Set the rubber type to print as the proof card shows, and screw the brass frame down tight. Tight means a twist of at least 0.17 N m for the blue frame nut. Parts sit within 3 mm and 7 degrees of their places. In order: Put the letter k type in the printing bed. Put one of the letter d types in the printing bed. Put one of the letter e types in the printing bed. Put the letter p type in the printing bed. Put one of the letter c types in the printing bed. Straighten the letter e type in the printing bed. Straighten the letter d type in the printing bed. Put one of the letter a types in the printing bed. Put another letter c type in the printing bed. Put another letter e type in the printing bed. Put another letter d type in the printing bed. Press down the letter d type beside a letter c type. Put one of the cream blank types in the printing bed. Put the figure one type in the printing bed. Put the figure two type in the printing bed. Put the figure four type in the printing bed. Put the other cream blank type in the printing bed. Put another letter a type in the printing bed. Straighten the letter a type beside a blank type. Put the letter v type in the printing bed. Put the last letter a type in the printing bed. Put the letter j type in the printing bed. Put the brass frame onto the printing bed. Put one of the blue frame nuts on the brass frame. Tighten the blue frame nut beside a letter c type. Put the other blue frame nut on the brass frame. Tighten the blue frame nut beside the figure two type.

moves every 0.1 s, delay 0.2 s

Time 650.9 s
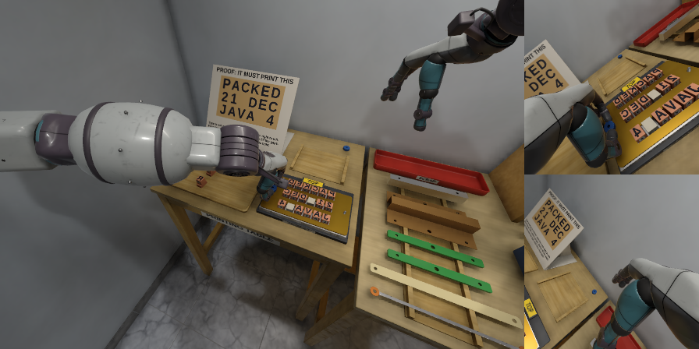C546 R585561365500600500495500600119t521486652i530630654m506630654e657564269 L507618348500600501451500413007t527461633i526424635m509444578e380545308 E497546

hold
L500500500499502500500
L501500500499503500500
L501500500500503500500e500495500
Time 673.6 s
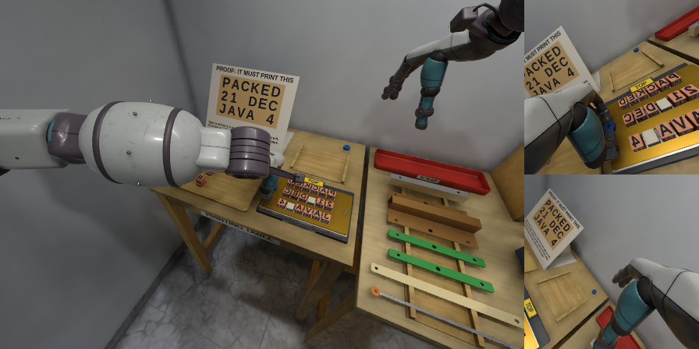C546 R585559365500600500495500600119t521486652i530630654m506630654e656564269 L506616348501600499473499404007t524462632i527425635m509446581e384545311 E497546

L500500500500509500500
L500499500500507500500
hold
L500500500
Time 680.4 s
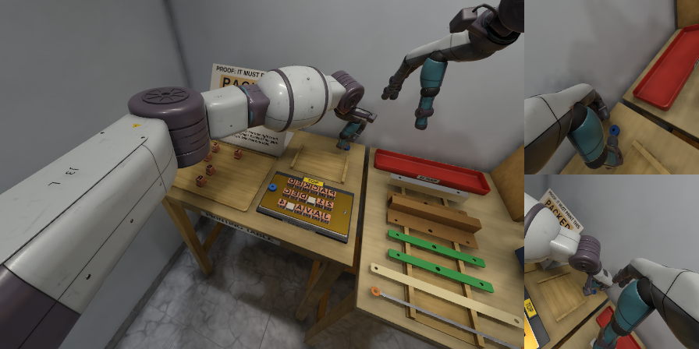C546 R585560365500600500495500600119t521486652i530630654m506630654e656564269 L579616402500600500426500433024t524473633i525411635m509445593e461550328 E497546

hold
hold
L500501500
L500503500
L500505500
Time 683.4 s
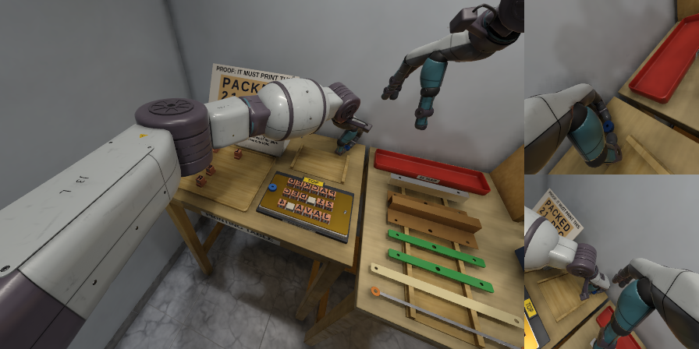C546 R585560365500600500495500600119t521486652i530630654m506630654e656564269 L579623402500600500426500433014t524467633i526419635m509445592e462555327 E497546

Lt500496500i501505500
Lt500501500i499500500
L500501500t500499499i500501499m500500498
Lt500498499m500501496
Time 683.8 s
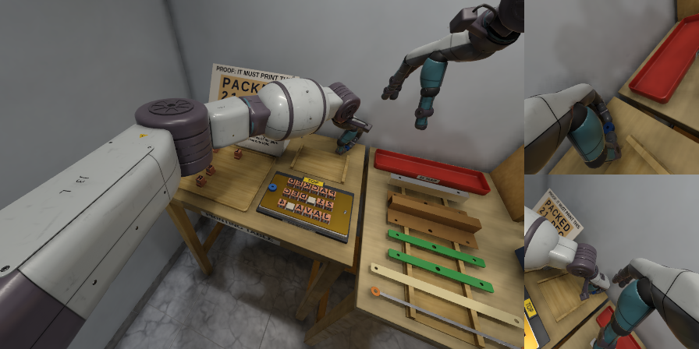C546 R585560365500600500495500600119t521486652i530630654m506630654e656564269 L579623402500600500426500433010t524465633i527424636m509445592e462555327 E497546

L500502500t500497499i501503499
Lt500497499m500500496
Li500504499m500500496
Lm500500496
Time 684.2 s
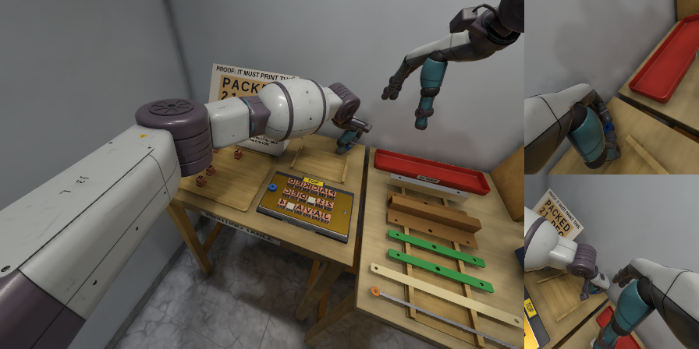C546 R585560365500600500495500600119t521486652i530630654m506630654e657564269 L579623402500600500426500433009t525464633i527424635m509446589e462555327 E497546

Lm500500496
Lm500500497
Lm500499497
hold
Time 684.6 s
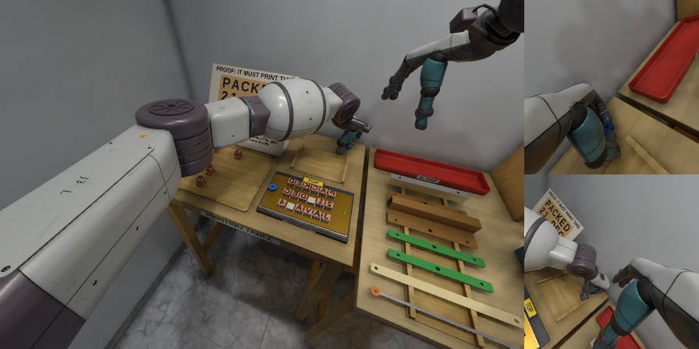C546 R585560365500600500495500600119t521486652i530630654m506630654e656564269 L579623402500600500426500433008t525464633i527424635m509446583e462555327 E497546

hold
L500499500
L500498500
L500495501
L500492501500500499500
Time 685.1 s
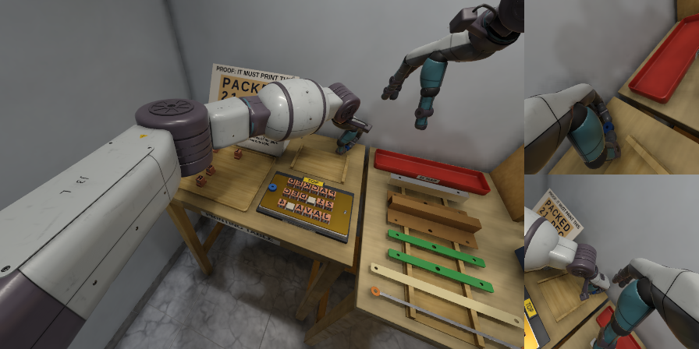C546 R585560365500600500495500600119t521486652i530630654m506630654e656564269 L579623402500600500426500433009t525464633i526424635m509445581e462555327 E497546

L499490500
L499490498
L499489497
L498489495
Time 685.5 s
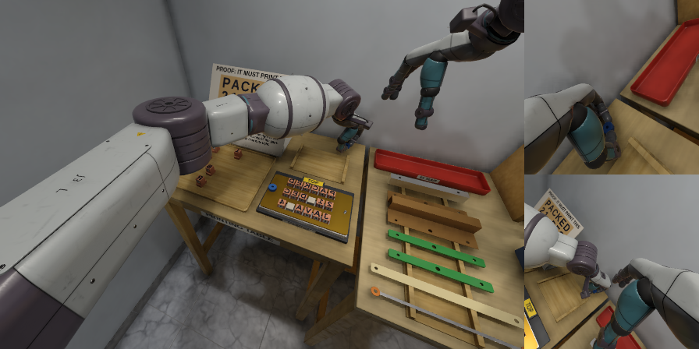C546 R585560365500600500495500600119t521486652i530630654m506630654e656564269 L579620402501600500426500433009t525464633i526424635m509445581e461554327 E497546

L496490491
L495490487
L494490481e484490502
L492490475
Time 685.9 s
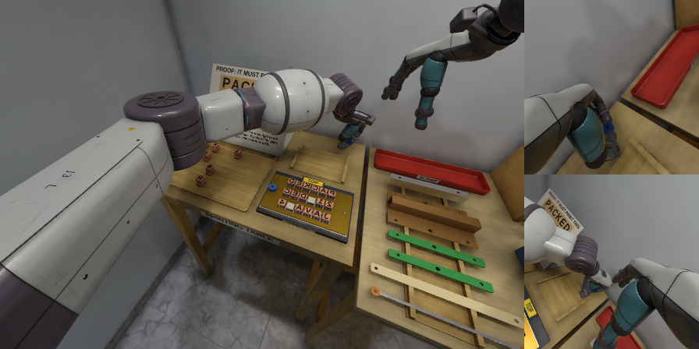C546 R585560365500600500495500600119t521486652i530630654m506630654e656564269 L578616399501600500426501433009t525464633i526424635m509445581e458552328 E497546

L490492468
L487494463499499500500e473492502
L487495460499497501500
L487496458499495501500
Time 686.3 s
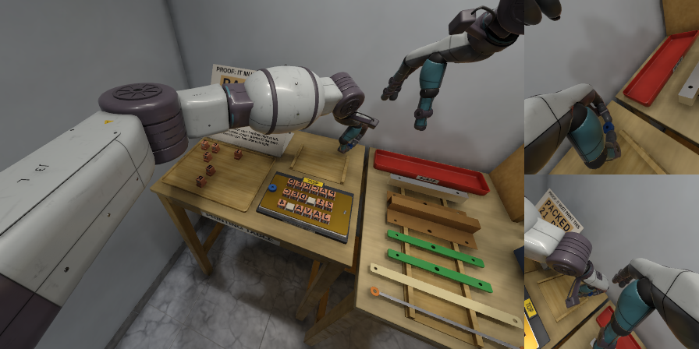C546 R585560365500600500495500600119t521486652i530630654m506630654e657564269 L574612387501600501426501433009t525464633i526424635m509445581e445548329 E497546

L488497458499493500500
L488497459499490500500e484494499
L488499458499488501500
L487500457499487501500
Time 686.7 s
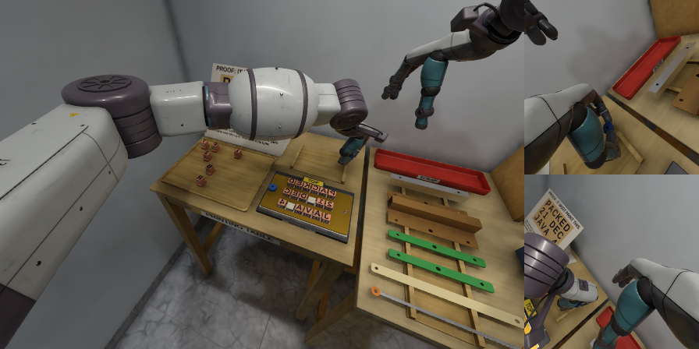C546 R585559365500600500495500600119t521486652i530630654m506630654e656564269 L569610372501600501431501428009t525464633i526424635m509445581e438546328 E497546

L487501456499486501500e494500499
L486500457499485501500
L486500459499484501500e502499500
L488502461499484501500
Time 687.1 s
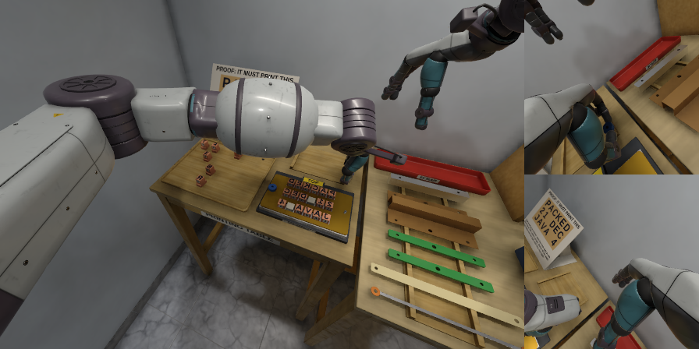C546 R585560365500600500495500600119t521486652i530630654m506630654e657564269 L564610354501600500446501416009t525464633i526424635m509445581e433545328 E497546

L490501465499485501500
L492502470499486502500e512501502
L493502476499489502500
L495502481500491501500
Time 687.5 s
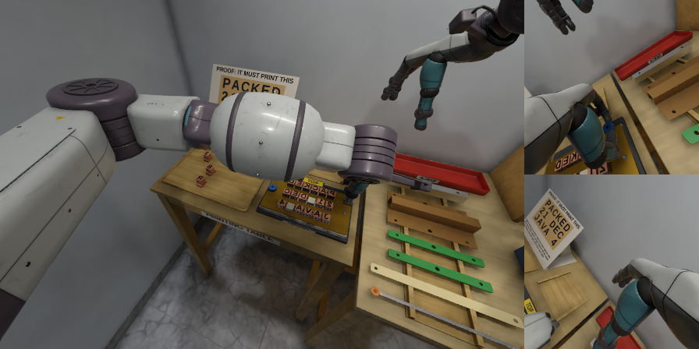C546 R585560365500600500495500600119t521486652i530630654m506630654e657564269 L558610337502600500466501406009t525464633i526424635m509445581e433547328 E497546

L496503485500494501500
L498505489500496501500
L499506494499498501500
L499507497
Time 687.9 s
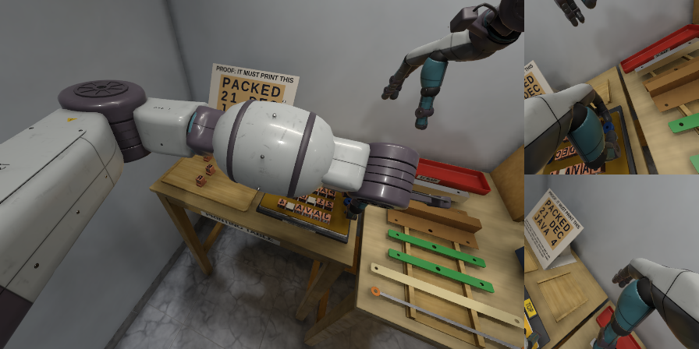C546 R585559365500600500495500600119t521486652i530630654m506630654e656564269 L556611328501600500480500402009t525464633i526424635m509445581e437549328 E497546

L499505499
L500503500
hold
hold
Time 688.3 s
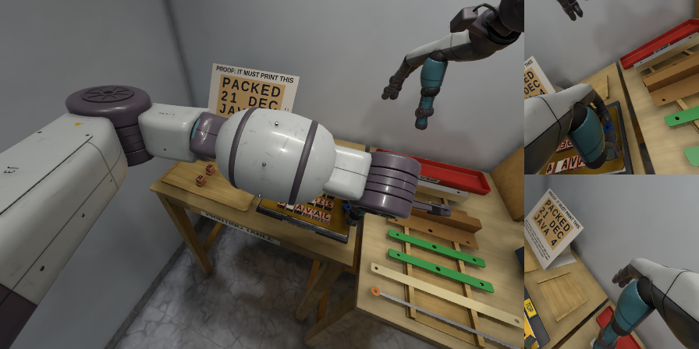C546 R585559365500600500495500600119t521486652i530630654m506630654e656564269 L555613327501600499481500402009t525464633i526424635m509445581e437550328 E497546

hold
hold
L500501500501500501500
L500503500
L501503500
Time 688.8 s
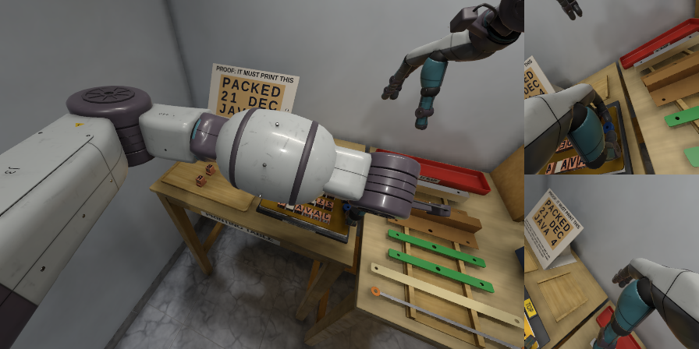C546 R585559365500600500495500600119t521486652i530630654m506630654e656564269 L555613327500600499481500402009t525464633i526424635m509445581e437550328 E497546

L500503500e501498500
L500503500
hold
L500502500
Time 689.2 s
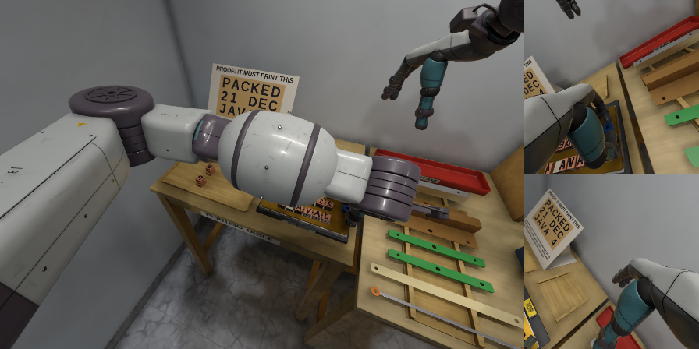C546 R585560365500600500495500600119t521486652i530630654m506630654e656564269 L555615327500600500481500402009t525464633i526424635m509445581e438550328 E497546

hold
L500502500
L500500500
hold
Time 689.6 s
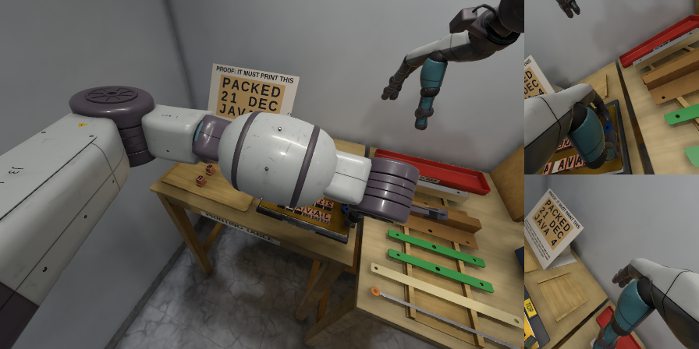C546 R585560365500600500495500600119t521486652i530630654m506630654e656564269 L555616327500600500481500402009t525464633i526424635m509445581e438550328 E497546

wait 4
Lt501495499i501504499
Lt500499499i500499499m500500502
Lt500502500i500495500m500500503
Lt500503500m500500504
Lm500500503
Lm500500503
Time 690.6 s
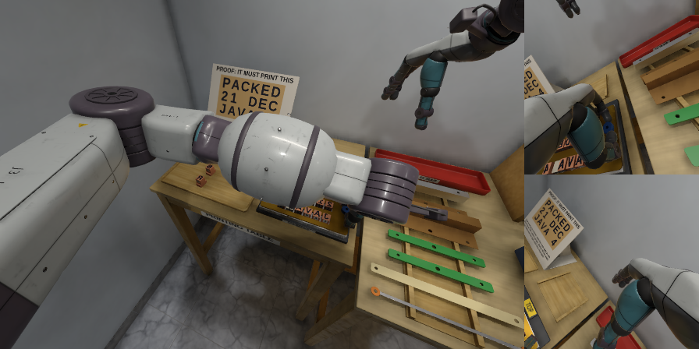C546 R585560365500600500495500600119t521486652i530630654m506630654e657564269 L555616327500600500481500402012t525465633i526421635m509445583e438550328 E497546

hold
Lt500499500i500501500m500500502
Lt500497499i500504499
Lt500495499i500507499m500500501
Lt501493499i501508499m500500501
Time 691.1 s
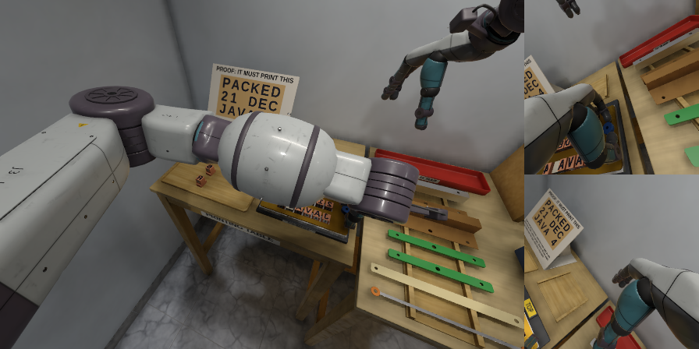C546 R585560365500600500495500600119t521486652i530630654m506630654e657564269 L555616327500600500481500402013t524466633i526420635m509445588e438550328 E497546

Lt499494499i501506499
Lt498495499i502505499m500500501
Lt497495498i503505498
Lt496494498i504505498
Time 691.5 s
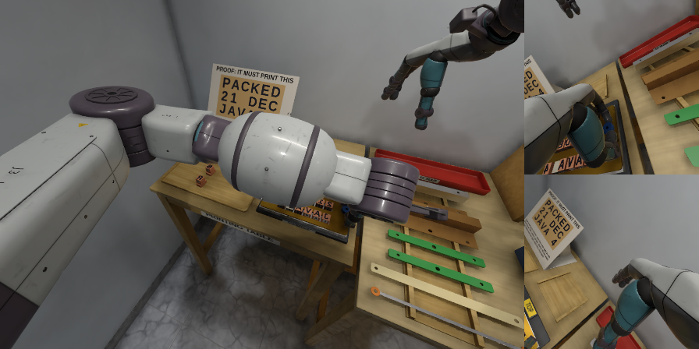C546 R585560365500600500495500600119t521486652i530630654m506630654e656564269 L555615327500600500481500402008t524463633i527425635m509445589e438550328 E497546

Lt495493498i505506498
L500500500t495493498i505506498m500500501
Lt495492498i503506498
Lt497491499i502506499
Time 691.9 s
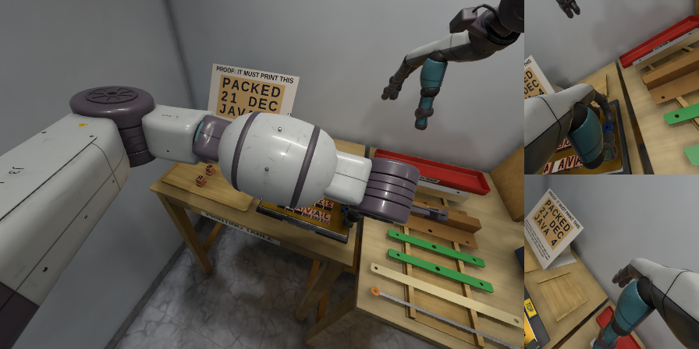C546 R585560365500600500495500600119t521486652i530630654m506630654e656564269 L555615327500600500481500402006t518462633i533427635m509445589e438550328 E497546

Lt498492499
Lt496498500i503499501
Lt495501499i504495500
Lt497502499
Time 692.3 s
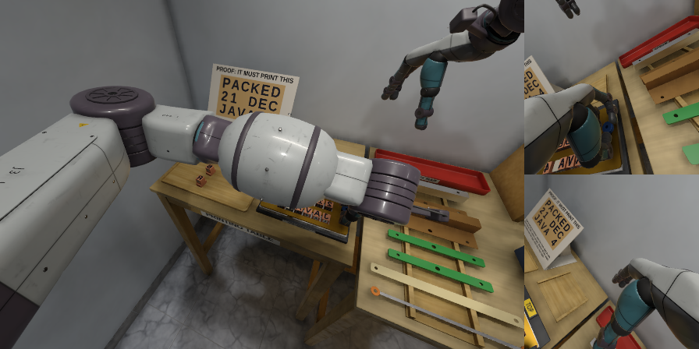C546 R585560365500600500495500600119t521486652i530630654m506630654e657564269 L555615327500600500481500402002t512460634i537431635m509445590e438550328 E497546

Lt502503499i499494500
Lt509504500i493494500
Lt513504500i488494500
Lt512502500i489497500
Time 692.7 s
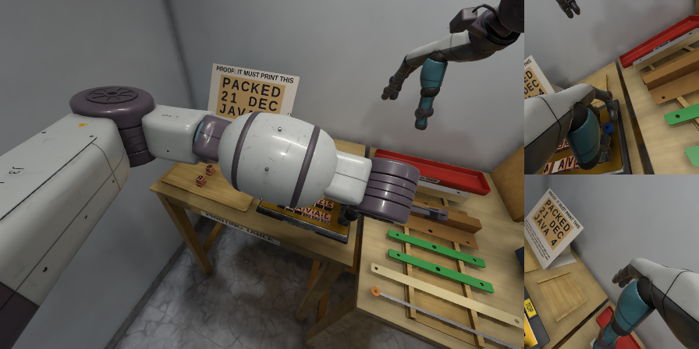C546 R585560365500600500495500600119t521486652i530630654m506630654e656564269 L555615327500600500481500402008t511463633i539424635m509445590e438550328 E497546

Lt508499500i494501500
Lt503496499i498506499
Lt501494499i500508499
Lt499494499
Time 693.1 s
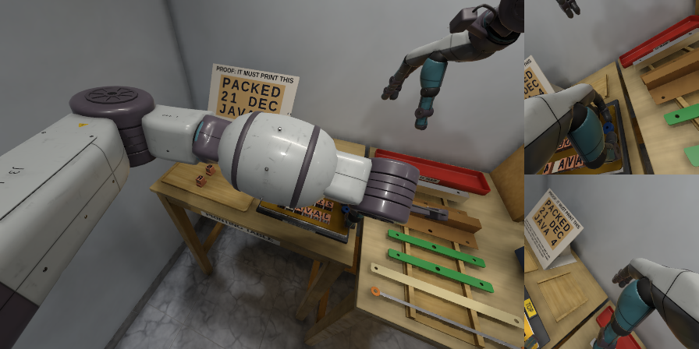C546 R585560365500600500495500600119t521486652i530630654m506630654e656564269 L555615327500600500481500402012t524465633i527421635m509445590e438550328 E497546

Li501505499
Lt498495498i503505498
Lt497495498i504506498
Lt495494498i505506498
Lt494493499i504506498
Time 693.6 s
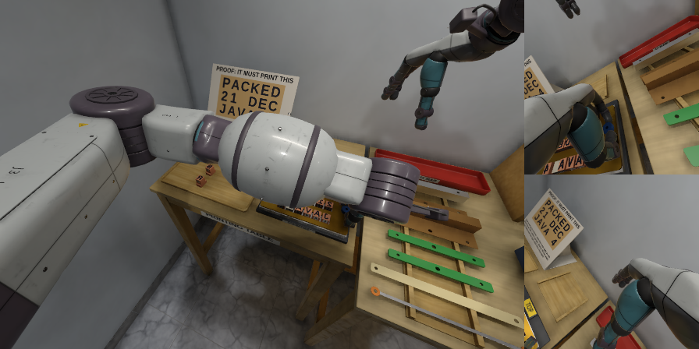C546 R585560365500600500495500600119t521486652i530630654m506630654e656564269 L555615327500600500481500402008t523463633i528425636m509445590e438550328 E497546

Lt495492498i504506498
Lt496492498i503506498
Lt497492498
Lt496497500i503500501
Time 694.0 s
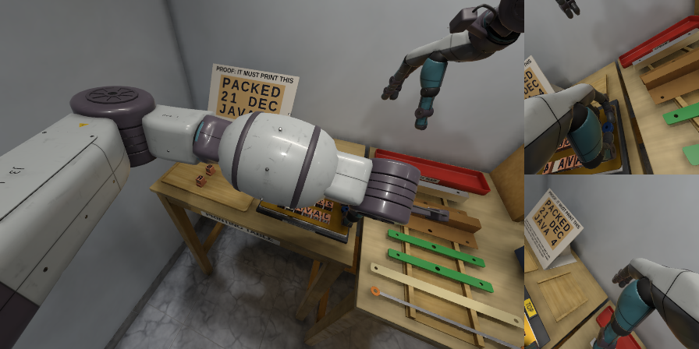C546 R585560365500600500495500600119t521486652i530630654m506630654e656564269 L555615327500600500481500402005t517462633i535428635m509445590e438550328 E497546

Lt496500500i504496501
Lt496501500i504495501
Lt500502499i501495500
Lt506503499i495494500
